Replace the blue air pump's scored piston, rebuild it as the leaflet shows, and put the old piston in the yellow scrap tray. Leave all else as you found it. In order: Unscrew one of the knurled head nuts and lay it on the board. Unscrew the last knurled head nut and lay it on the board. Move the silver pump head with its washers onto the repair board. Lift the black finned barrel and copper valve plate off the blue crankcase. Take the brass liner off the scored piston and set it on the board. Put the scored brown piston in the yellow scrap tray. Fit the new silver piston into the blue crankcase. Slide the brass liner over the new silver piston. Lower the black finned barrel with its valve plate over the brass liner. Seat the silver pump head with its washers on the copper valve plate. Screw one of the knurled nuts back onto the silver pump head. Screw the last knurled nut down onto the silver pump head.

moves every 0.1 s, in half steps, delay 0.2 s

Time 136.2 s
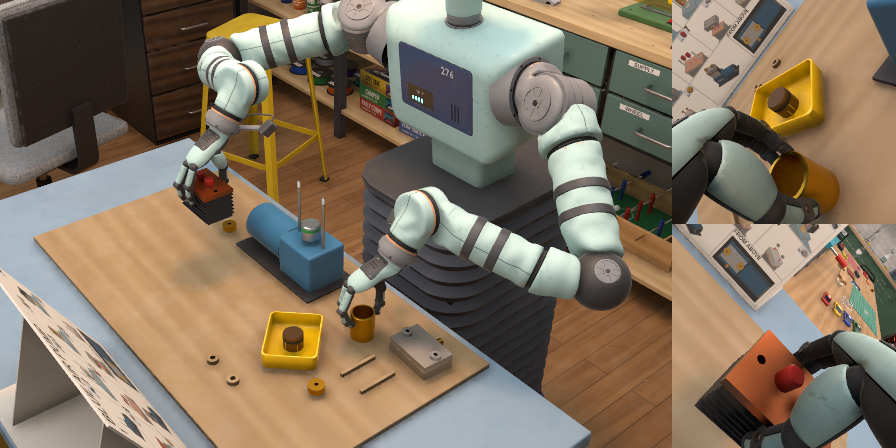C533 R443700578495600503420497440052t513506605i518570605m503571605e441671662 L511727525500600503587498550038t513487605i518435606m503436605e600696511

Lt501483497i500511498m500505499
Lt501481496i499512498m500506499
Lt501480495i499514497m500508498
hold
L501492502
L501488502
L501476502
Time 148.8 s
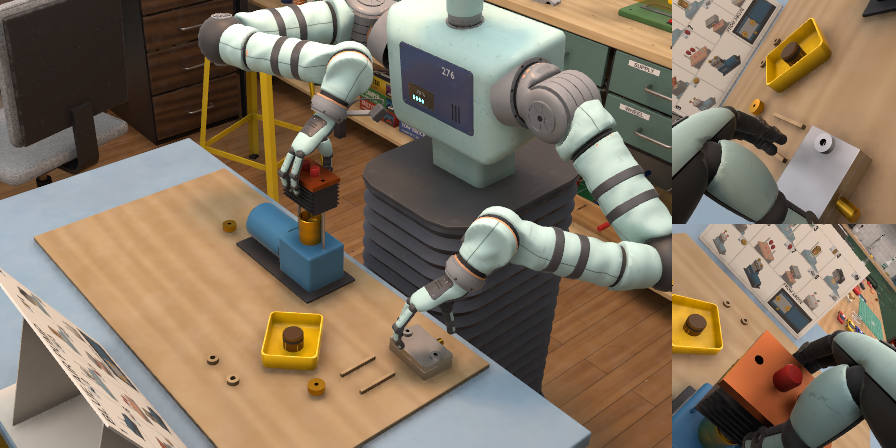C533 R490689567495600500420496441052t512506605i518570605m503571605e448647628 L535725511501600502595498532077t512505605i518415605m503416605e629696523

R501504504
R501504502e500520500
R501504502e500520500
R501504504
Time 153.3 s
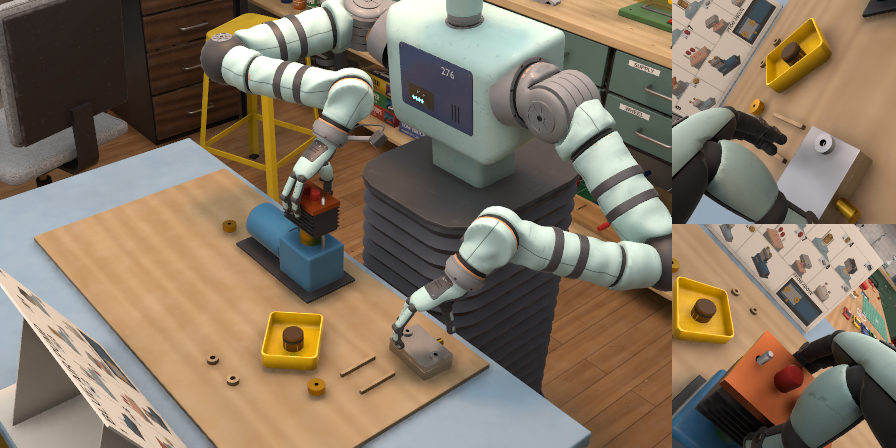C533 R490699567495600500420496441052t512506605i518570605m503571605e448656628 L535725511501600502595498532077t512505605i518415605m503416605e629696523

R503530503e503540503 L496528501t501492500i500508500m500508500
R503532503 L499524503t500489500i500511500m500512500
R503524503 L501512502t500489500i500511500m500512500
R503516503t502530495i499481497m501489498 L503500503500498500500t500489500i500498500m500511500
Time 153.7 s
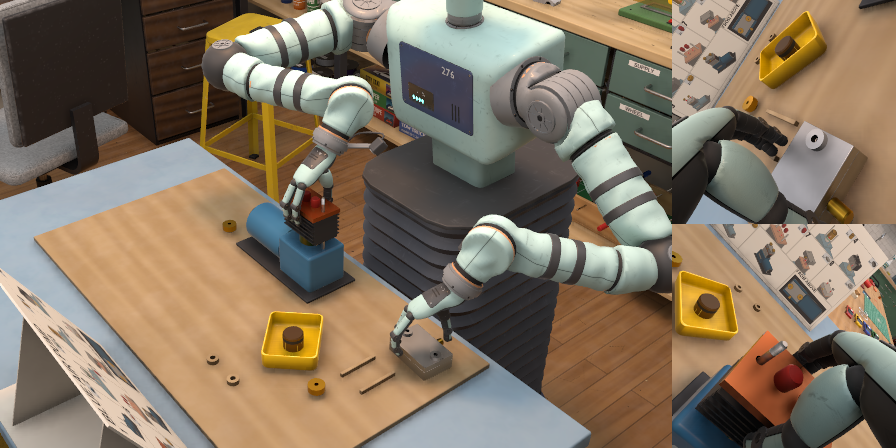C533 R490705567495600500420496441052t512506605i518570605m503571605e449663628 L534730511501600502595498532067t513500605i518421606m503421605e628699525

R503508503t500510500i500493500m500496500 L503496503500496500500t500495500i500503500m501500500
Rt500499500i500501500m500501500 L501498502500494500500t501480499i499513500m501503499
Ri500501500m500501500 L501498502500494500500t502468494i499524498m501509498
R501500504t501498500i500501500m500501500 L501496502500494500500t503464493i499525498m500511498
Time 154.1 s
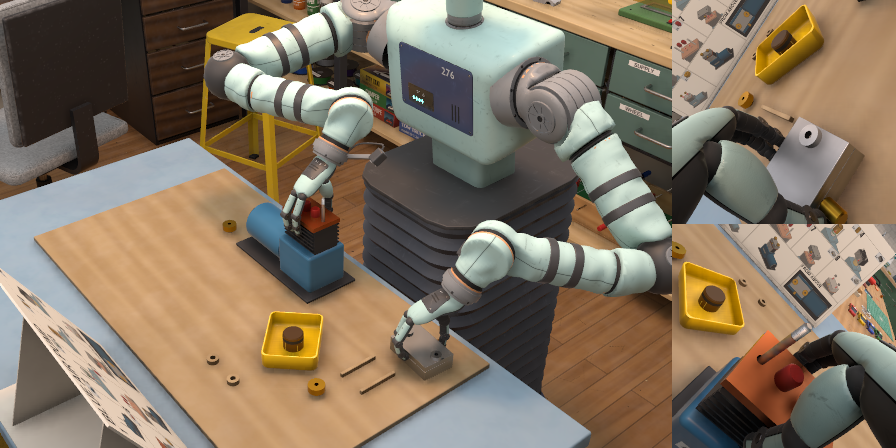C533 R490708567495600499420496441053t512506605i517571605m503572605e449665629 L534731511501600502594498534057t513495605i518423606m503427606e628700526

R501484504t500498500i500501500m500502500 Lt503463491i499526496m500514497
R501466504t501494499i500505500m500505500 Li499527496
R501450504t500491499i500511500m500512500 L501494502
R501438502t501493500m500509500 L501490502i500526496
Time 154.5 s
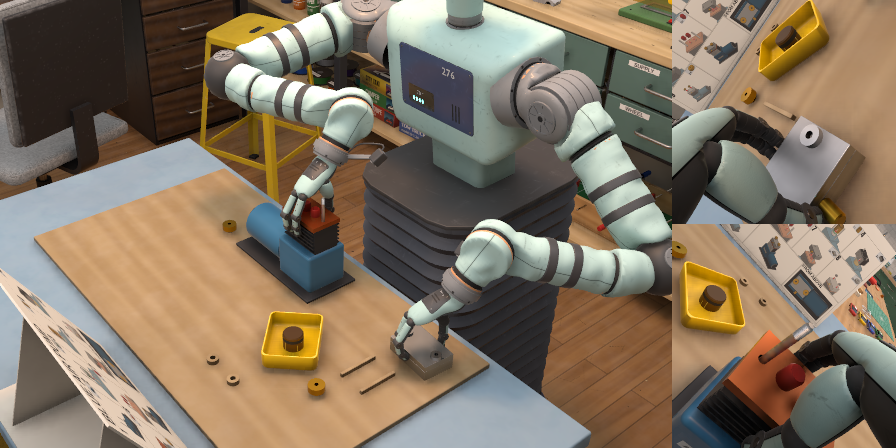C533 R490707567495600500420496440058t512503605i518574605m503574605e448662628 L534731511501600503593498537053t512493605i517426606m504428605e628700526

R501432502t500497500i500504500m500504500e499448496 L499480503
R501430504i500498500m500499500e499448498 L497470505
R498434507t500502500e499450503 L492456507
R495442510t500504500m500497500e498460507 L483444507
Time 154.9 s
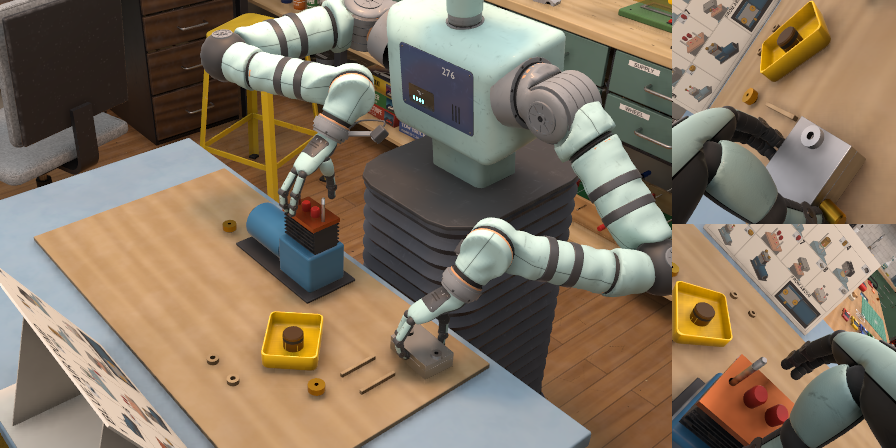C533 R490693567495600500420496441075t513496604i518583605m503583605e448650628 L534729511501600503593498537053t512493605i518426606m504429605e628699524

R481464521502498499500t500509500i500494500m500492500 L474442510498498501500
R468492531502496499500t500513500i500489500m500488500 L466446513
R452514546500494500500t500513500i500489500m500488500 L460448514e447486464
R441530558501494502500t500506500i500489500m500489500 L461448516e444486467
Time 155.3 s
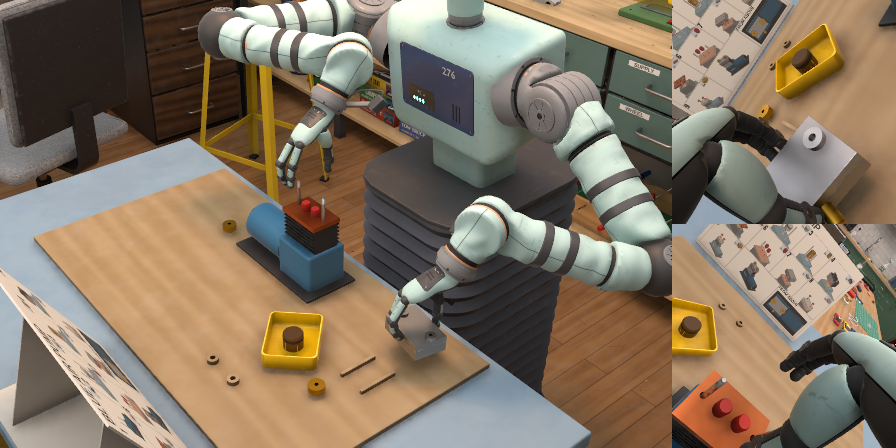C533 R486684571495600500421497439059t513504604i518576606m503575605e445646633 L528717513501600502593498538052t512493605i518427605m504429605e620694517

R437542566501494502500t500505500i500496500m500495500 L461448516500498500500t504463490i499524496
R437548566501492502500t500504500i500496500m500496500 L462448514
R438552563503492501500t500508499i500495499e497578612 L462450514
R441558560503494501500t500501500i500498500 L463450516
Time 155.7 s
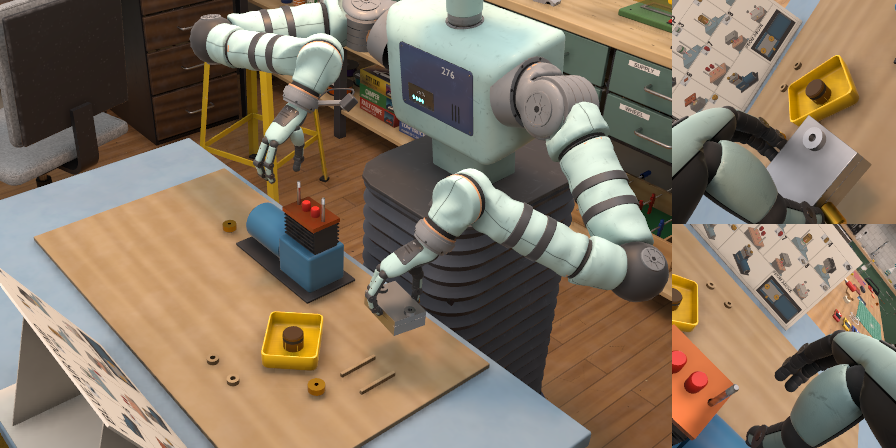C533 R474692582495600500424496435043t513511604i517567606m503566605e440660656 L521708515501600502592498539052t513493605i518427605m504429605e608690509

R444566555500494500500t500506499i500495499m500497499 L463450516
R445570553500494500500t500498500i500501500m501500500 L464450513501498502500
R447572552501492502500 L464450513
R451570551501492502500t500497501m500501501 L462448514
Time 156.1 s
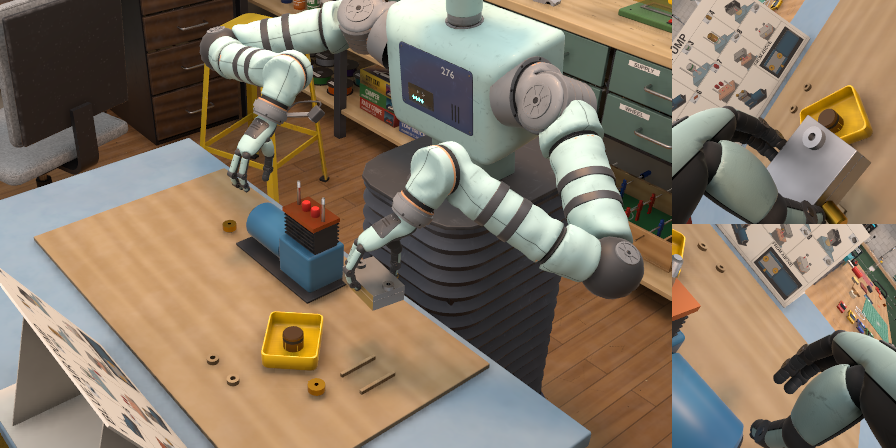C533 R460706595495600501427497431034t513516604i517563605m503564605e443673680 L512698518501600502592498539052t513493605i518427605m504429605e596683504

R461568542501494502500 L462448514e440470489
R473562529 L465450515500498500500e441472493
R486546515500498500500 L465452521
R497530505 L467454527
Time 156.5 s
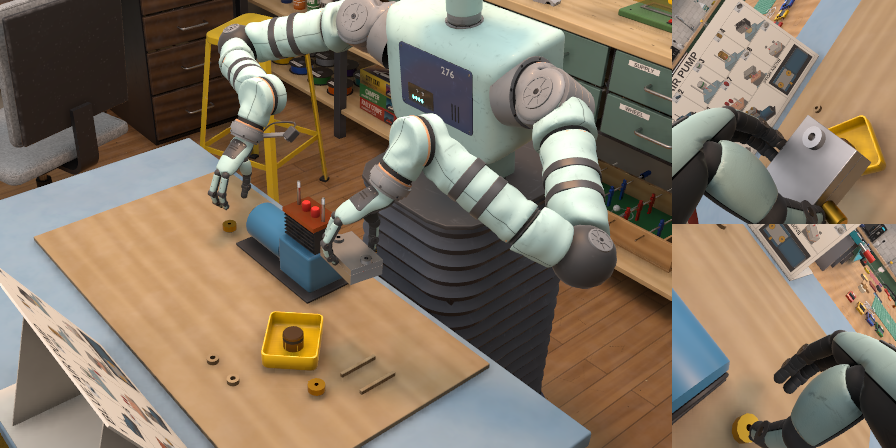C533 R450722605494600501431497428038t512514605i517564605m503565606e450678695 L503688521501600502592498540052t513493605i518427605m504429605e583676501

R501514502 L470460537
R503500501 L472466544501498502500
L478472551
L484478555e450476509
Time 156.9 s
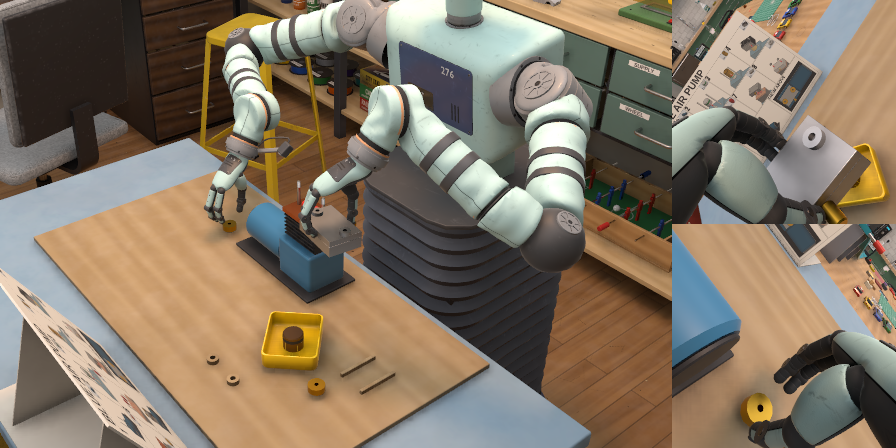C533 R449728606494600501432497427038t512514605i517564605m503564606e451680696 L496680527501600502591498541052t513493605i518427605m504429605e571667500

L487484559500498500500e451480511
L489490558
L493492559
L494492563
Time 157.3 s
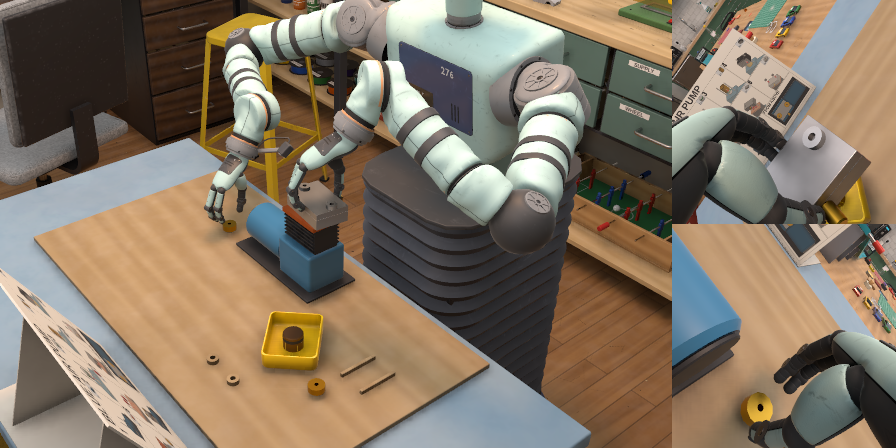C533 R449728606494600501431497427038t512514605i517564605m503564606e451680696 L491676540501600502591498542052t513493605i518427605m504429605e560661503

L494492563
L496494560501498502500
L495498558e455484524
L496502554e458492526
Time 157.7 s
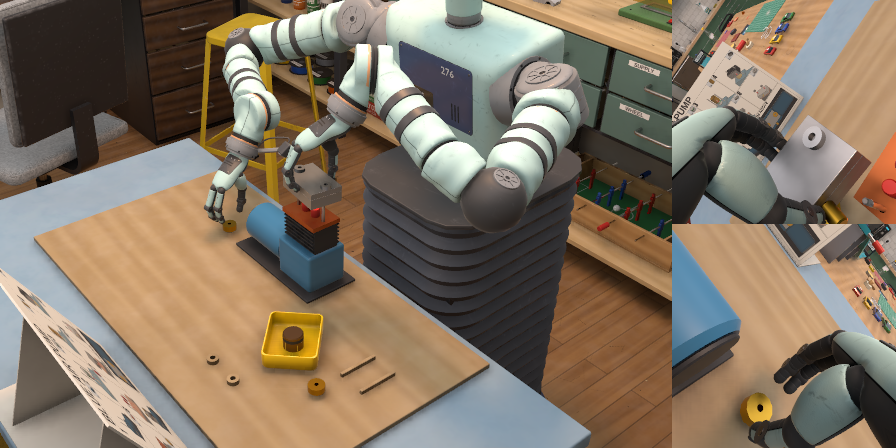C533 R449728606494600501431497427038t512514605i517564605m503564606e451680696 L489676555501600501590499543052t513493605i518427605m504429605e551654507

L498512540502500499500
L499522525
L504522511
L505516503
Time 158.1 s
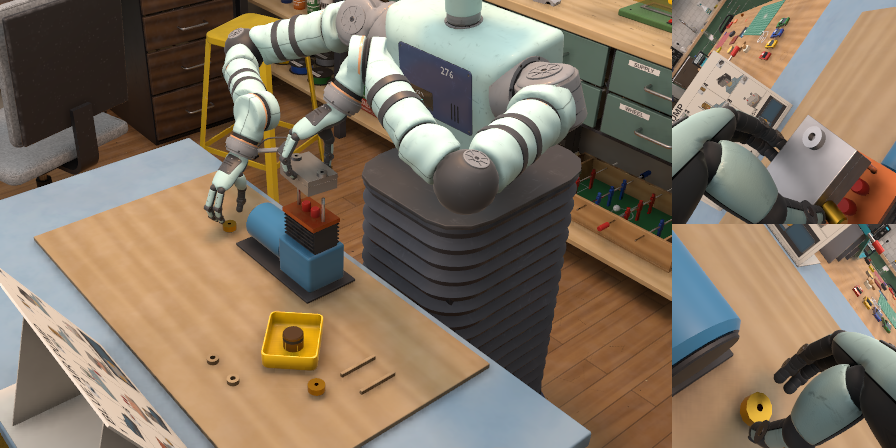C533 R449728606494600501431497427038t512514605i517564605m503564606e451680696 L488679563501600502590498544052t514493605i518427605m504429605e544653511

L504508501
Lt502464490m500513498
hold
hold
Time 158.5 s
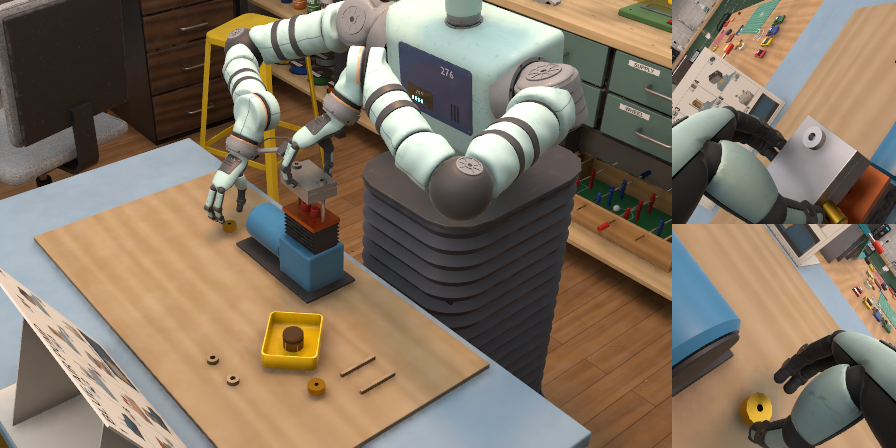C533 R449728606494600501431497427038t512514605i517564605m503564606e451680696 L488683564501600502590498544052t513493605i518427605m503429605e544656511

hold
hold
R502496499
hold
R502498499
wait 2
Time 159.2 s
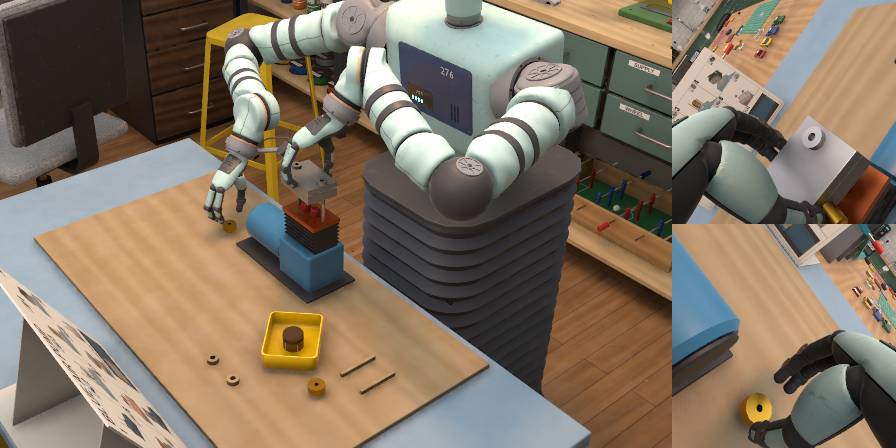C533 R449728606494600501431497427038t512514605i517564605m503564606e451680696 L488683564501600502590498543052t513493605i518427605m503429605e544656511

R502482499500496500500t500498500i500502501m500502500
R502466499500492500500t500492500i500508501m500508500
R504448501500486500500t500491500i500509500m500509500
R506430500498480501500
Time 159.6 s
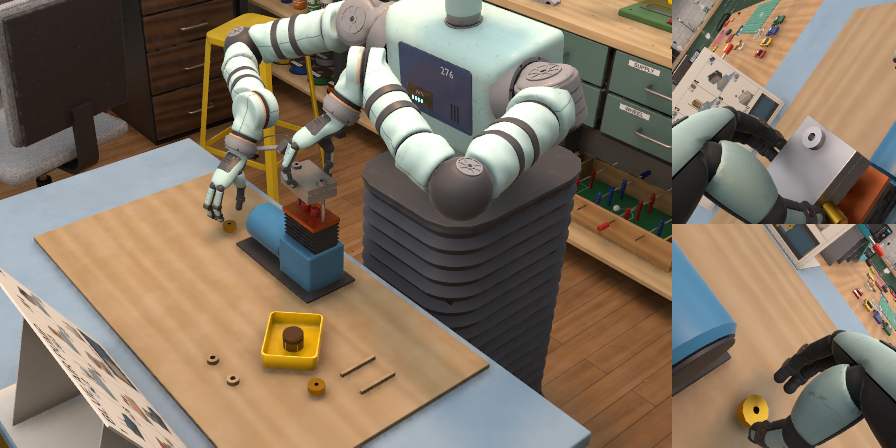C533 R448725606494600501434497425042t512512605i518567606m503567606e450677696 L488683564501600502590498543052t513493605i518427605m503429605e544656511

R511416496494474500500
R519408494492470500500
R530410489487464500500
R541416483483460499500
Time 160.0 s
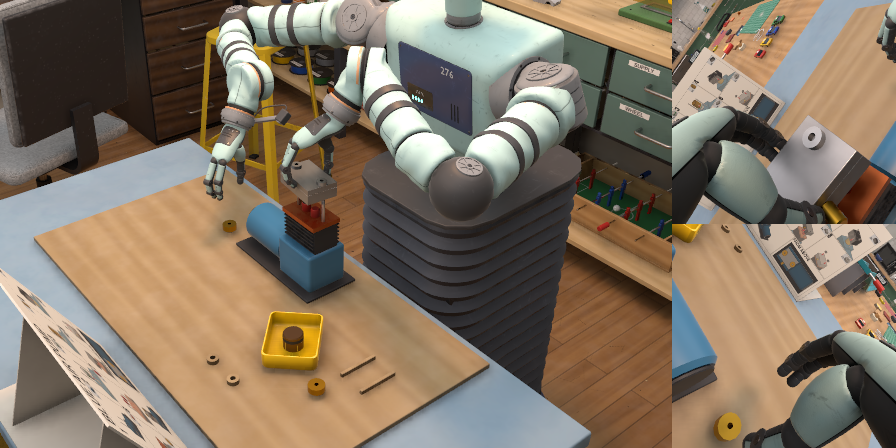C533 R451705605494600495452493413056t512505605i518574605m503573606e448665699 L488683564501600502590498543052t513493605i518427605m503429605e544656511

R550422478477458499500 Lt501464491m500513498
R555428475473456500500
R556432472471456503500
R556438470470458505500
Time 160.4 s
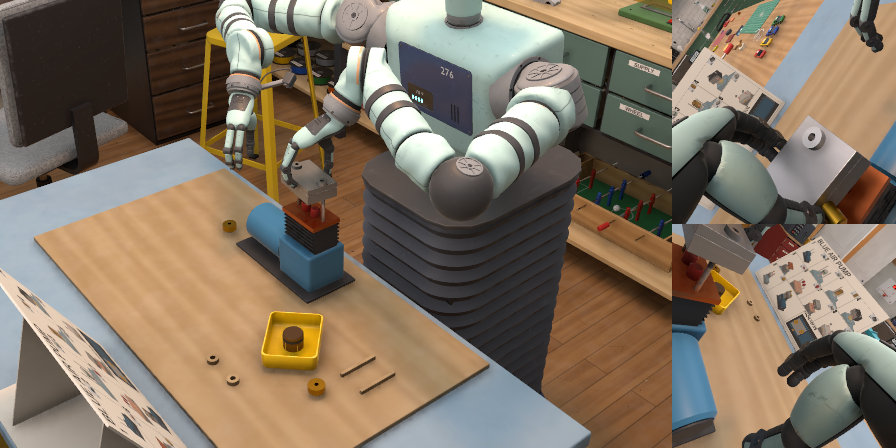C533 R461689599498597476483476404056t512505605i517574605m503573606e449658702 L488683564501600502590498543052t512493605i518427605m503429605e544656511

R556452464475464506500
R554466458481472506500
R550480457485480505500
R545492457488486502500
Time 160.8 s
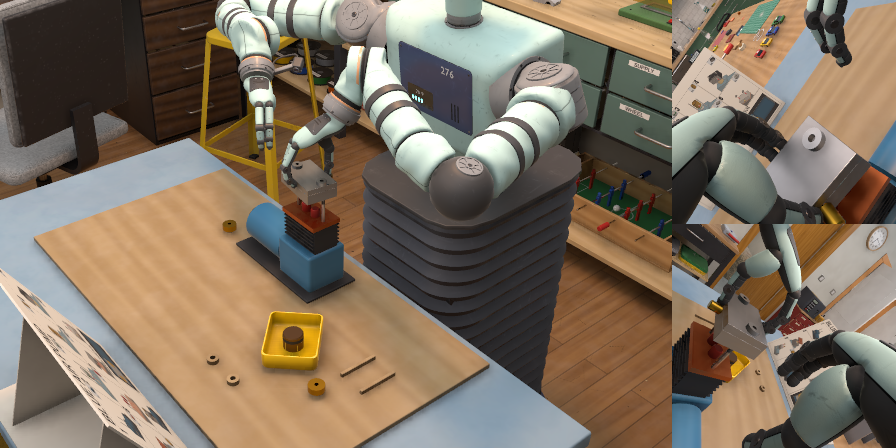C533 R471681592501592461506461408056t512505605i517574605m503574606e446661696 L488683564501600502590498543052t512493605i518427605m503428605e544656511

R539498458492492502500
R534502462496494501500
R527502471496496501500
R519502479
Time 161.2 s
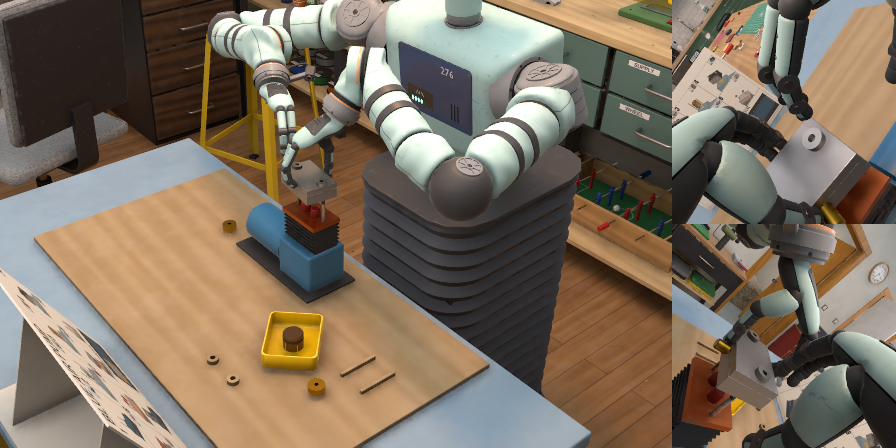C533 R479681582503590456514456411056t512505605i517574605m503574606e443669684 L488683564501600502590498543052t512493605i518427605m503428605e544656511

R512500490498498501500
hold
Lt504464491
hold
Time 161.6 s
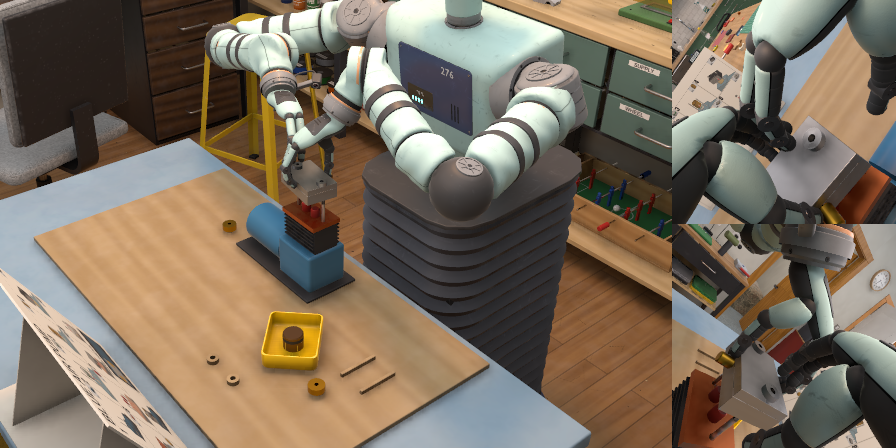C533 R481682579503589455515455412056t512505605i517574605m503574606e443671680 L488683564501600502590498543052t512493605i518427605m503428605e544656511

hold
hold
R506502498
R507508496
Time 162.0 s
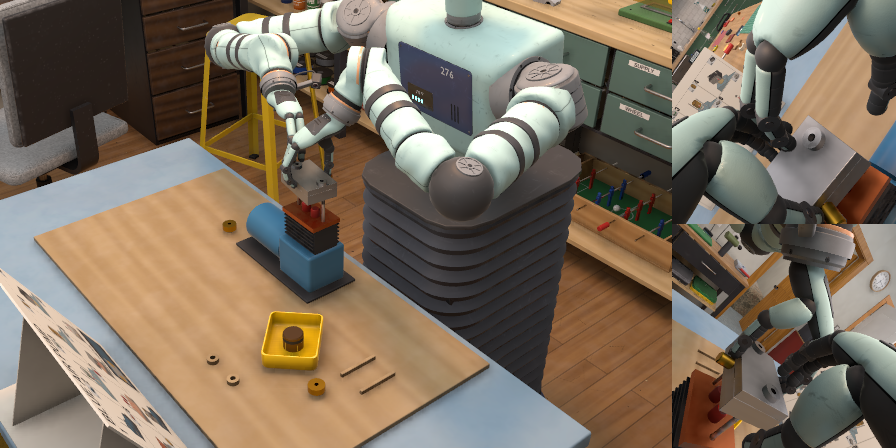C533 R481682579503589455515455412056t512505605i517574605m503574606e443671680 L488683564501600502590498543052t513493605i518427605m503429605e544656511

R507510496
R506510498
R504506501
R505504503
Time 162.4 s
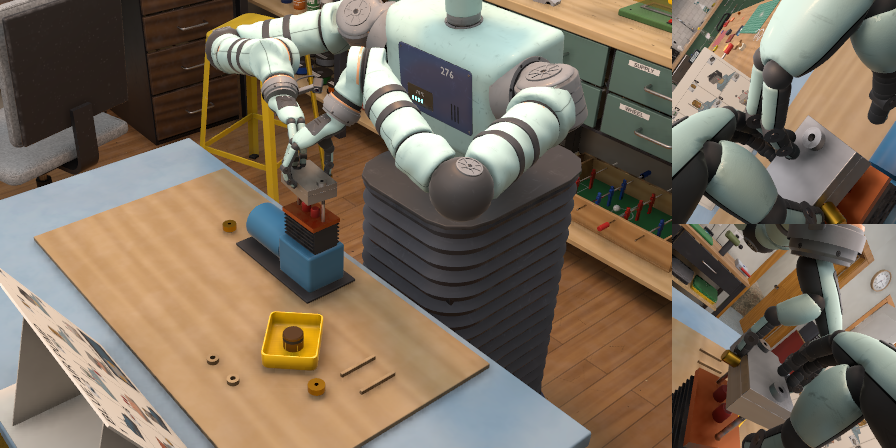C533 R482685578503589455515455412056t512505605i517574605m503574606e443673679 L488683564501600502590498543052t513493605i518427605m503429605e544656511

R506500505
R504498505e503508501
R504498505
R504498505
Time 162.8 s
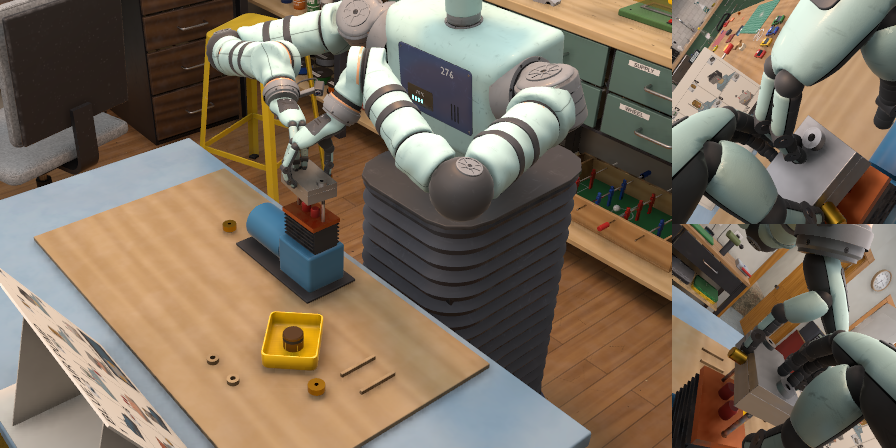C533 R482685579503589455515455412056t512505605i517574605m503574606e443675679 L488683564501600502590498543052t513493605i518427605m503429605e544656511

R504496505
R506496505
R506498505
hold
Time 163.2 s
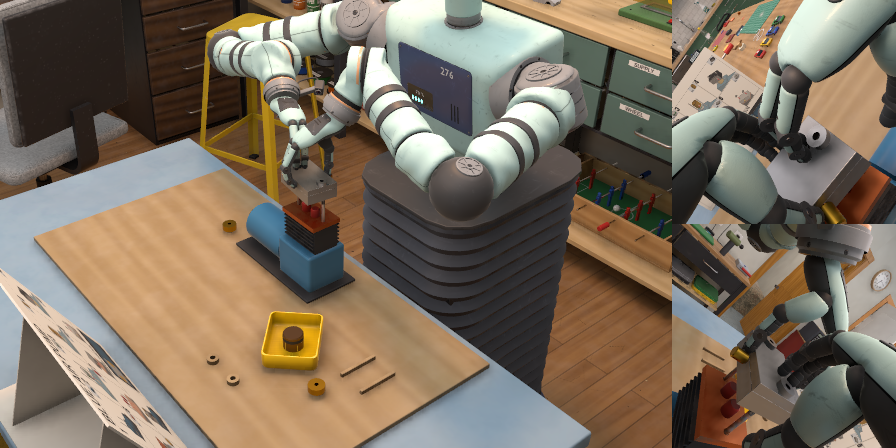C533 R482685580503589455515455412056t512505605i517574605m503574606e444675680 L488683564501600502590498543052t513493605i518427605m503429605e544656511

hold
hold
Re495472504
Re486424509
Re484398509
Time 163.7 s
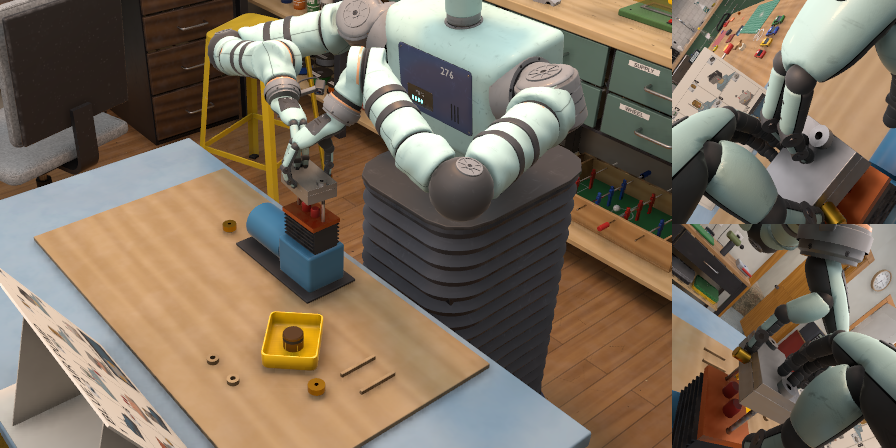C533 R482685580503589455515455412056t512505605i517574605m503574606e443672681 L488683564501600502590498543052t513493605i518427605m503429605e544656511

Re489398505
Re497404497
R502496499e500414494
Re503422491
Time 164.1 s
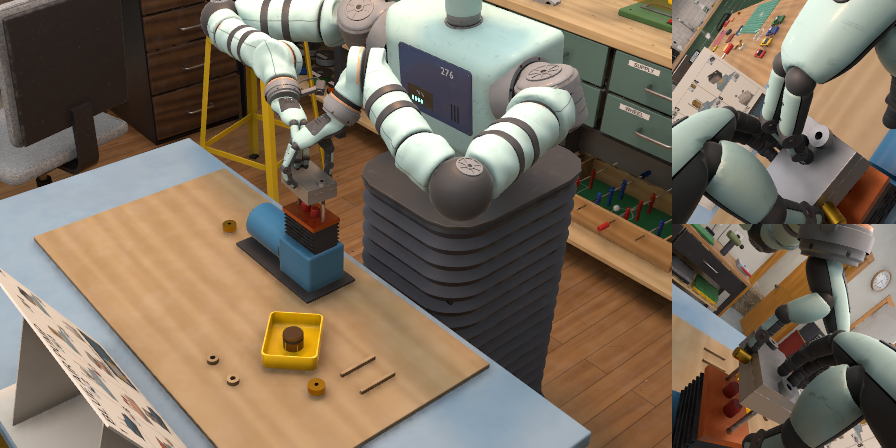C533 R482685580503589455515455412056t512505605i517574605m503574606e441650682 L488683564501600502590498543052t513493605i518427605m503429605e544656511

Re505428490
Re508434487 Le502504499
Re509440482
Re511446480
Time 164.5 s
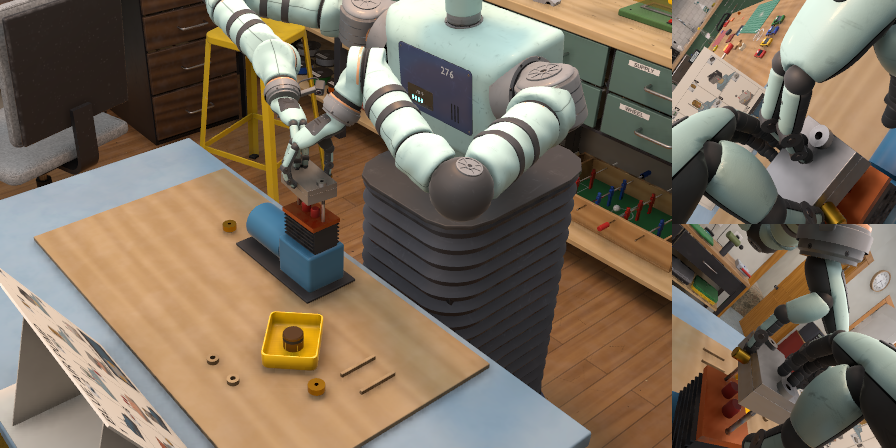C533 R482685580503589454515454412056t512505605i517574605m503574606e442635680 L488683564501600502590498543052t513493605i518427605m503429605e544656511

Re512448479
Re513448481
R503496501e515450481
Re515452481
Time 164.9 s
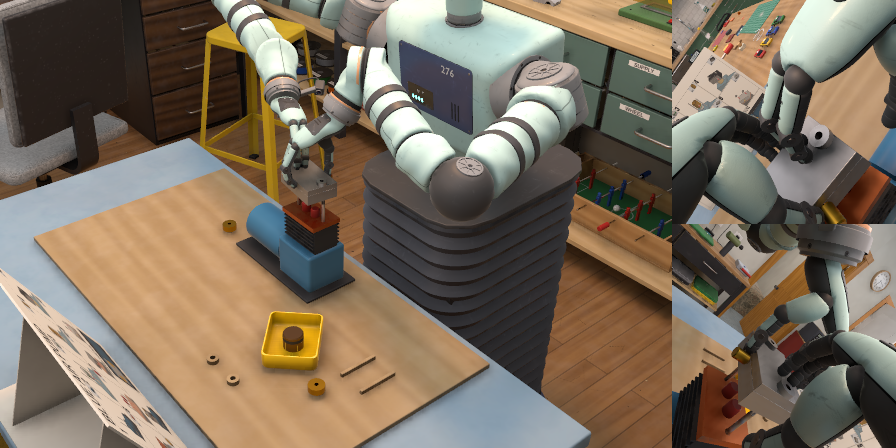C533 R482685580503589455515455412056t512505605i517574605m503574606e445623677 L488683564501600502590498543052t513493605i518427605m503429605e544656511

R503492501500500500500e512466486
R502484499497500499500e506486498
R499480498496498499500e502500506 L503492501
R497480499496496499500
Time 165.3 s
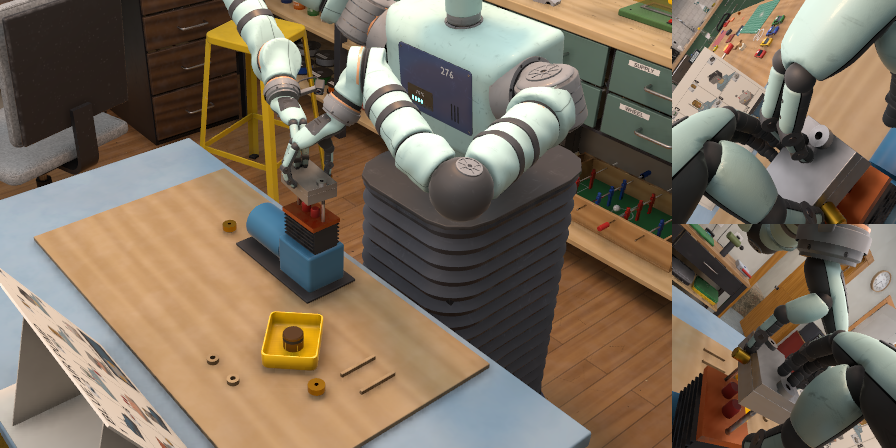C533 R482684580504589454515454412056t512505605i517574605m503574606e447616675 L488683564501600502590498543052t513493605i518427605m503429605e544656511

R492484502497494499500 L503492501500502500500
R481484508501488496500 L503490501500508500500
R473484513503482495500 L503490501500514500500
R468486518503476495500 L503492501500518500500
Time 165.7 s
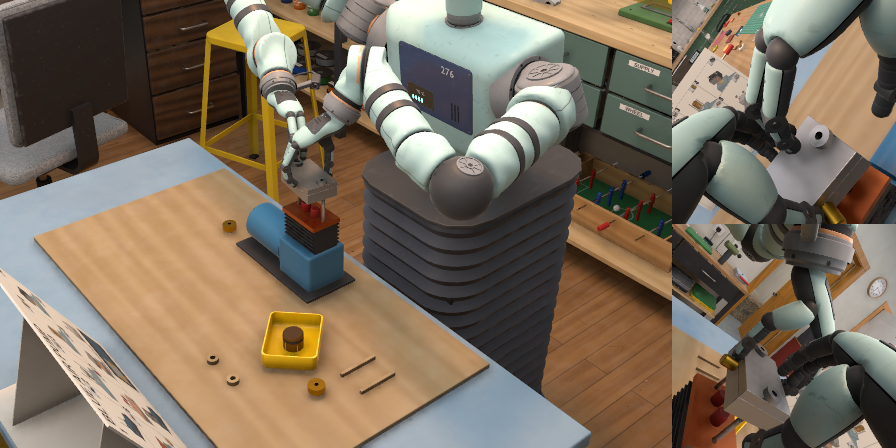C533 R480680580508588453519452414056t512505605i517574605m503574606e448617679 L488682564501600502591498541052t513493605i518427605m503429605e544656511

R467488515502472493500 L503494501500522500500e508540500
R469492508503472491500 L502494499500524500500
R471496501505472490500e483536486 L501496497500528500500
R473496494507472489500 L502496499501532502500
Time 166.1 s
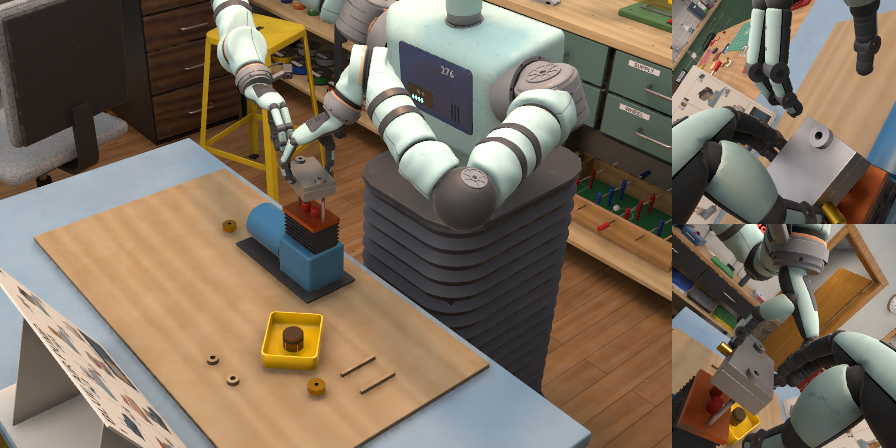C533 R472679583522588458533453418056t512505605i517574605m503574606e446623685 L488681564502600502597498526052t513493605i518427605m503429605e546663511

R476496491508472487500 L502496499501532502500
R478494490509472489500 L504496501500532500500
R481496491509474489500 L504496501500534500500
R485496492509476489500 L503494501500534500500e505538509
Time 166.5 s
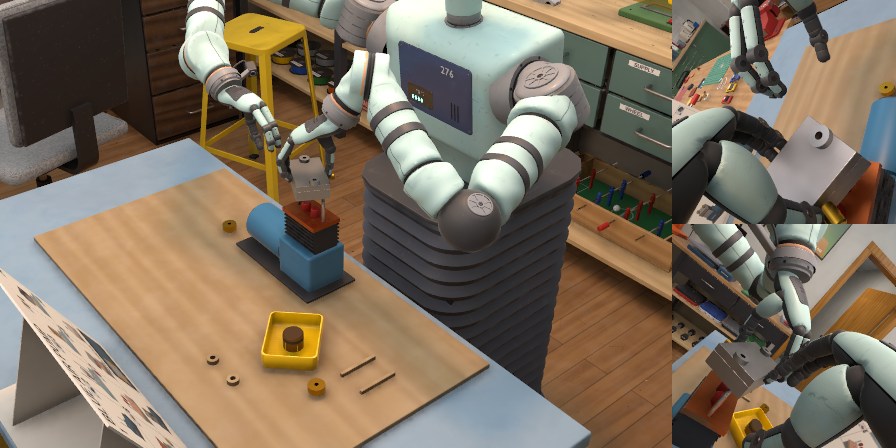C533 R466678582537588470546454424056t512505605i517574605m503574606e443628677 L487681564502600502600498501052t513493605i518427605m503429605e549671511

R491496492510476491500 L501494502500534500500
R497496490510476493500 L501496502500534500500
R500496487510476493500 L503496501500532500500
R502496480512476492500 L503496501500532500500
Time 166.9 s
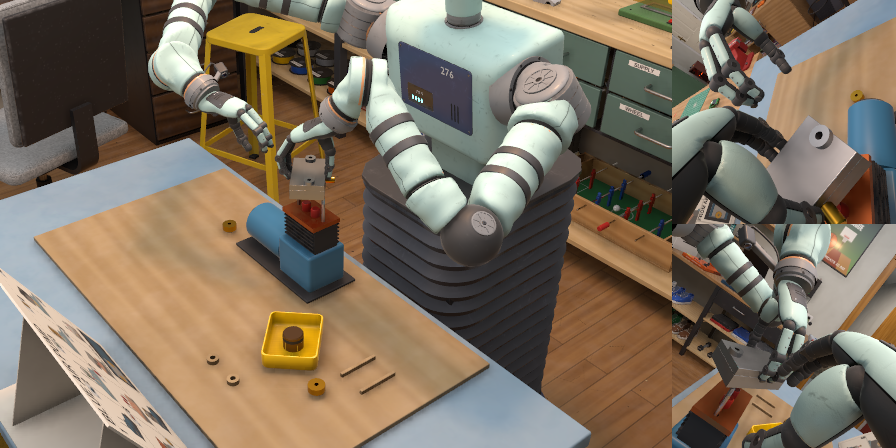C533 R463678581548586482555455430056t512505605i517574605m503574606e441630666 L487681564503600501597498477052t513493605i518427605m503429605e550678513

R501496477512478492500 L502496499500534500500
R499498477510478493500 L503496501500534500500e497520511
R497498478509480495500 L503494501501532502500
R498498482509482495500 L503494501500532500500
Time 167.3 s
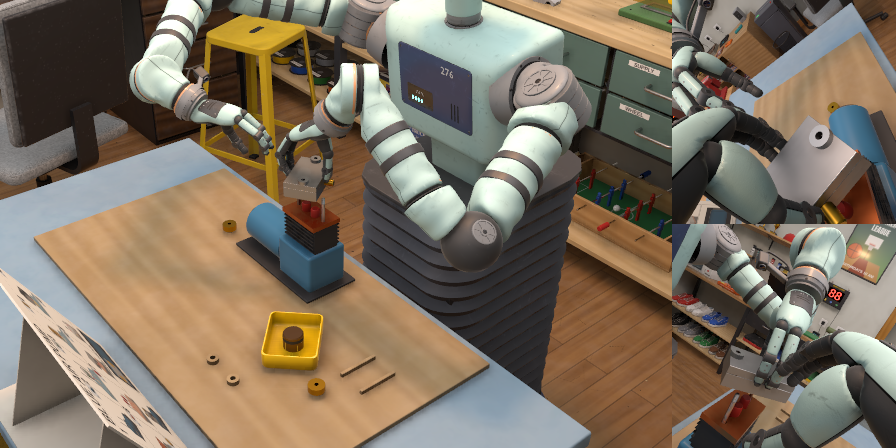C533 R463678576555583501566457438056t512505605i517574605m503574606e442633651 L486681564503600500587498450052t513493605i518427605m503429605e550682515

R503496484509484495500 L503496503500534500500
R510496486508486498500 L501496504500534500500
R518498484506488500500 L501496502500532500500
R524500478506488500500 L503494501500532500500e487504510
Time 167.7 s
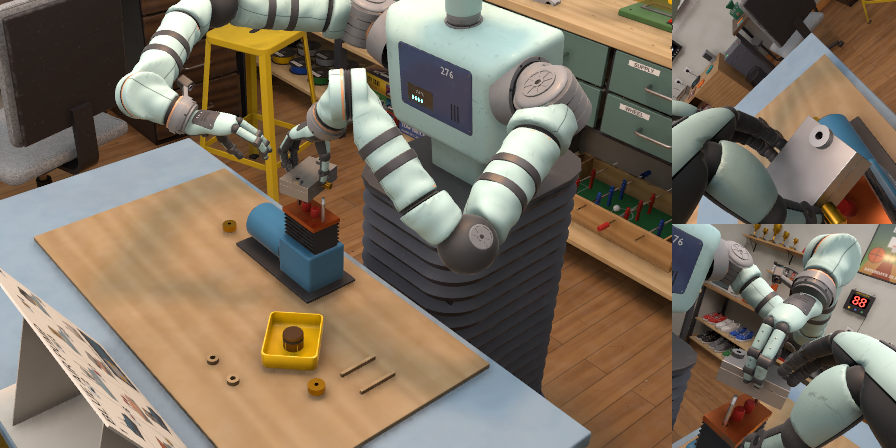C533 R462677572557581512571458444056t512505605i517574605m503574606e444635640 L486682565503600500573498432052t513493605i518427605m503429605e548683516

R528500475506492500500 L503494501500532500500
R525500473504496499500 L501496502500526500500
R524500478 L501496504500522500500
R527502487500504500500 L503494503500518500500
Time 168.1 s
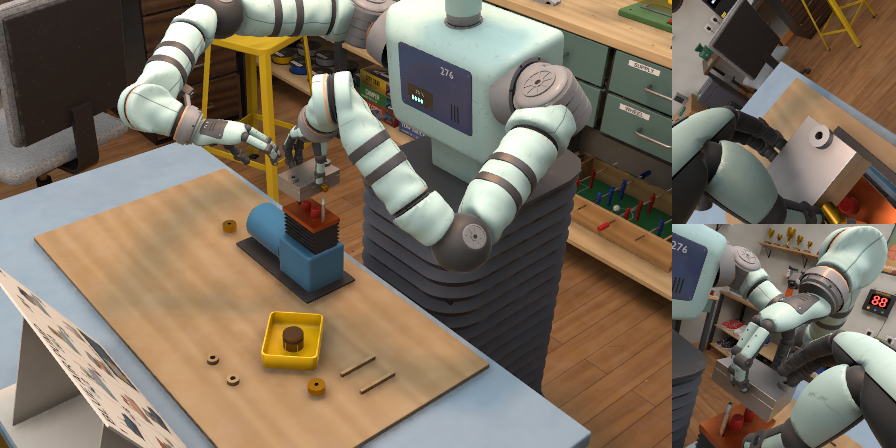C533 R467678566557580521575460447056t512505605i517574605m503574606e447637631 L486682565503600500553498415052t513493605i518427605m503429605e546683518

R527500494 L503494503500514500500
R529500497498504501500 L501494502500510500500
R525500499 L503496501500508500500
R515502502500502500500 L503496501
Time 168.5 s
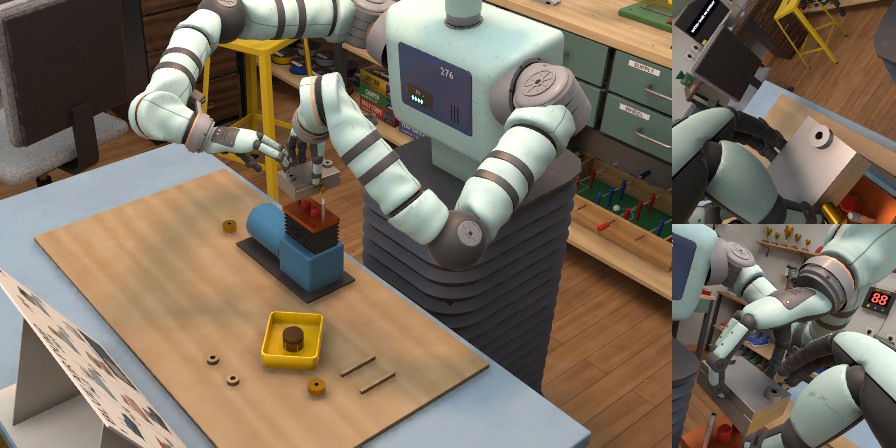C533 R472679564557580520574460446056t512505605i517574605m503574606e448637630 L486681566503600499543498410052t513493605i518427605m503429605e545682518

R509500503
R505498503
hold
hold
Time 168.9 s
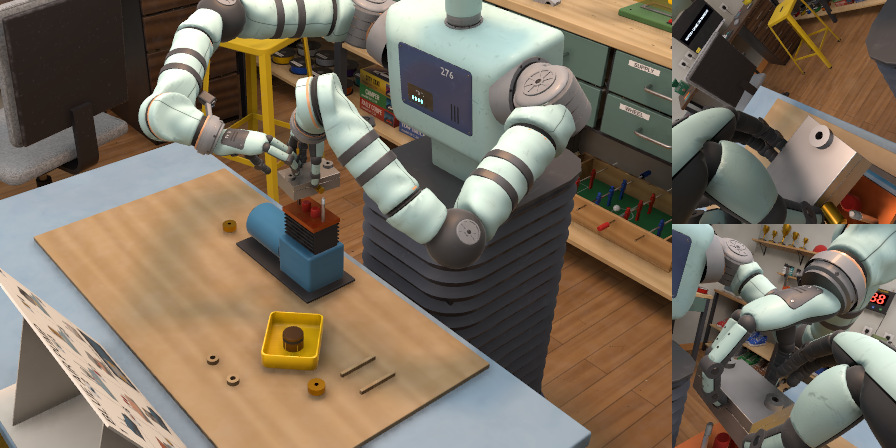C533 R475679564557580519574460445056t512505605i517574605m503574606e447637631 L486682566503600499541498409052t513493605i518427605m503429605e545682518

hold
hold
R503498503
R504498505
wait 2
R494500502
R487504500
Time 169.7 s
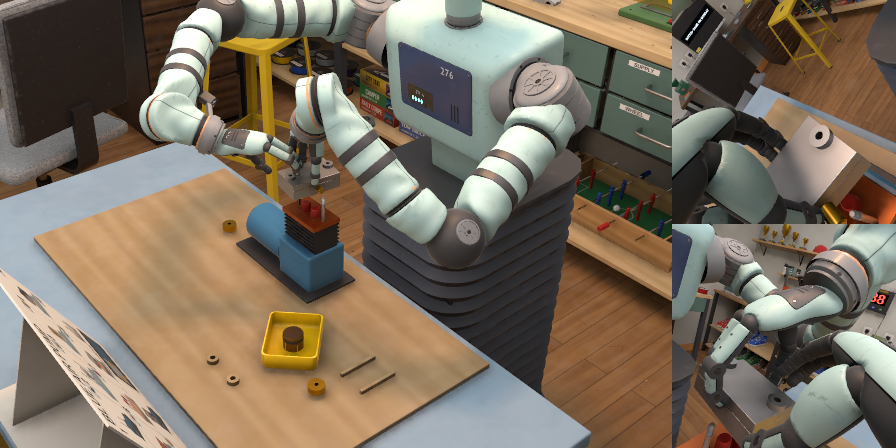C533 R475680564557580519574460445056t512505605i517574605m503574606e447637631 L486682566503600499541498409052t513493605i518427605m503429605e545682518

R489508499
R492510500
R497508503
R502504506
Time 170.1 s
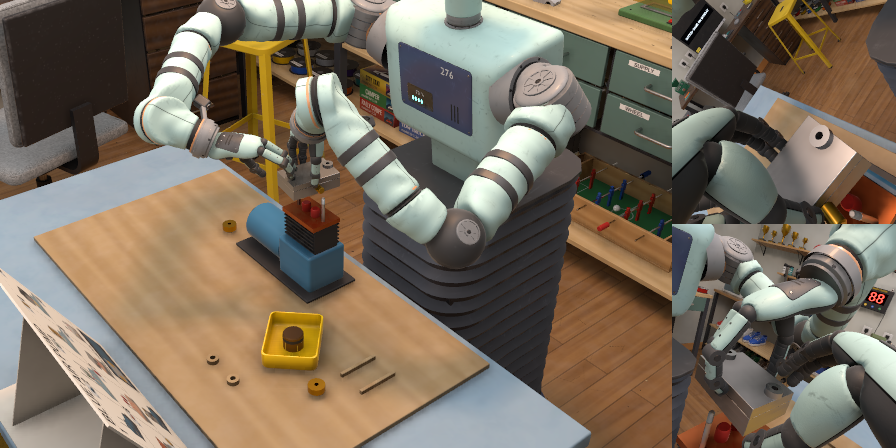C533 R472682564557580519573460445056t512505605i517574605m503574606e447639630 L486682566503600499541498409052t513493605i518427605m503429605e545682518

R504500507
R504498507
R502498508
R502498508
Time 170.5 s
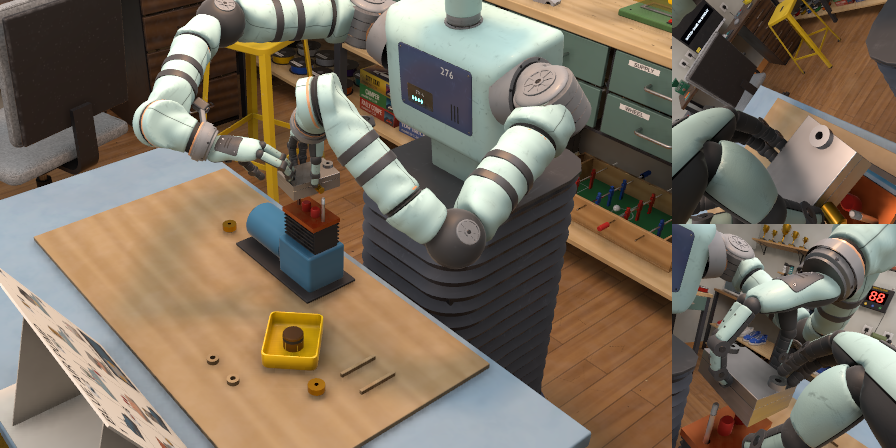C533 R472683564557580519573460445056t512505605i517574605m503574606e447639631 L486682566503600499541498409052t513493605i518427605m503429605e545682518

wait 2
R503496503
hold
R503496503
hold
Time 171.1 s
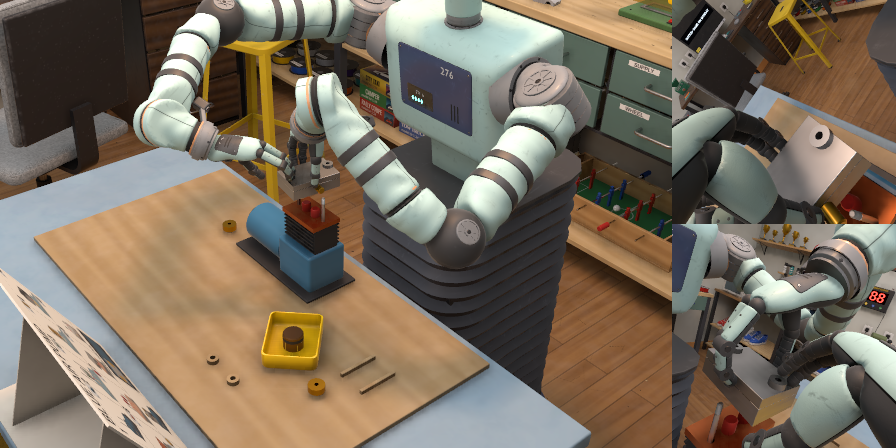C533 R472683565557580519574460445056t512505605i517574605m503574606e447639632 L486682566503600499541498409052t513493605i518427605m503429605e545682518

R502490499
R501484497
R501482497
R497484499 L503494501498498501500
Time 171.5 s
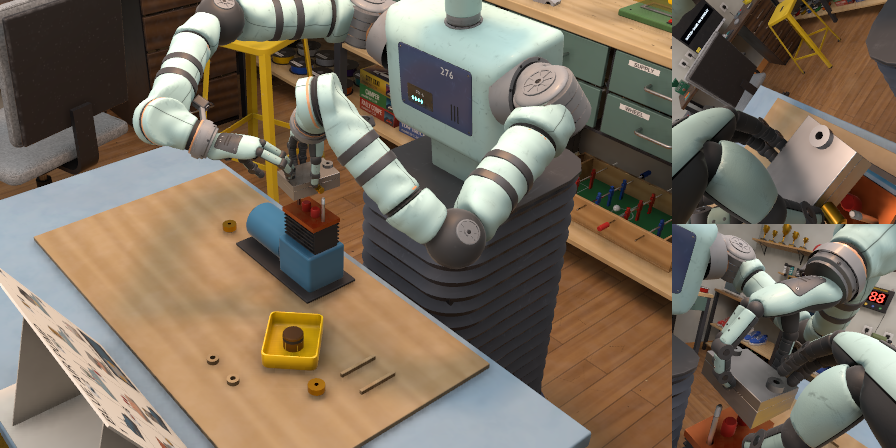C533 R472681565557580519574460445056t512505605i517574605m503574606e447638631 L486682566503600499541498409052t513493605i518427605m503429605e545682518

R492486502500498500500 L503494501498494501500
R490488507500496500500 L503494501500490500500
R488490510500496500500 L503496501500486500500i501524496m499513497
R485492513500496500500 L503496501500482500500
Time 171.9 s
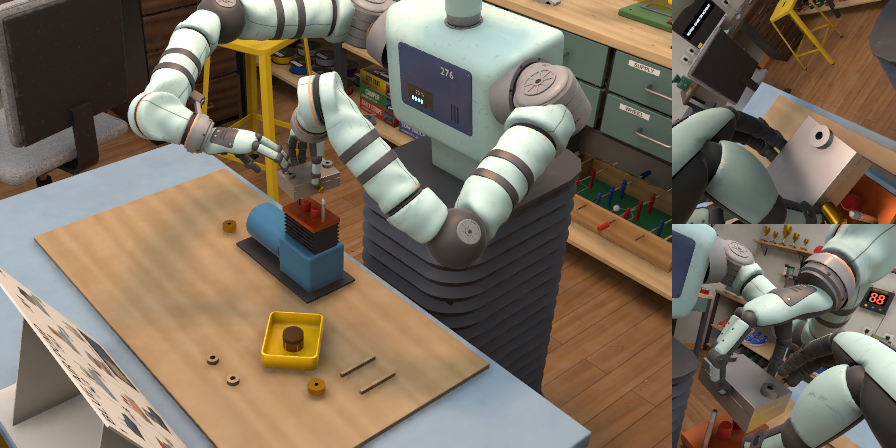C533 R469679565557580520574460446056t512505605i517574605m503574606e447638630 L486681565503600499546498411052t513493605i518427605m503429605e545681518

R483492520498496501500 L503494501500476500500e507510502
R483494526496500501500 L503494501500472500500
R484494528496504501500 L503496501500470500500
R483496526494506502500 L503496501500466500500
